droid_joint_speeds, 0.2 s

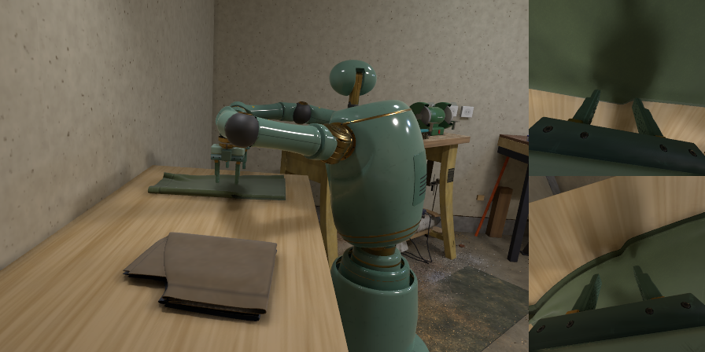R joints 118 -16 -99 48 -110 107 91, 575 118 862, 0 -1 -100, -88 -48 0, 56. L joints 133 67 -112 121 -114 104 -43, 471 310 862, 0 0 -100, -88 -48 0, 56. Torso joints 154. Base. Camera -293 1326 1231, 50 -83 -27, -85 -53 6

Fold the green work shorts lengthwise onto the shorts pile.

[-0.06, -0.01, -0.02, -0.02, -0.01, -0.05, 0.01, 0.49, -0.08, 0.00, -0.01, -0.01, -0.03, -0.08, 0.03, 0.49, 0.000, 0.000, 0.000, 0.00]
